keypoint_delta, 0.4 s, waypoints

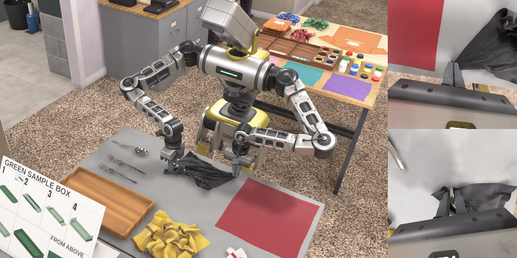R -35 1116 1235, 0 100 1, 52 0 86, 13. L 225 1100 1196, -2 100 0, -86 -2 51, 2. Base. Camera 1952, 3 59 80, 100 -5 0

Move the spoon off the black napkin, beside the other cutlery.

R494497504503500504497500494 L500500500504500498496500502 B500500500
